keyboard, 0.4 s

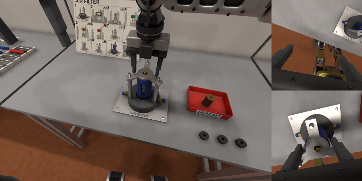R 34 258 306, 0 100 0, 98 0 -21, 68. L -204 112 233, 0 100 0, 100 0 -9, 110. Base. Head 5 50. Camera 426, 0 77 64, 100 0 0

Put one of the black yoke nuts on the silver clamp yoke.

R> a1 r18
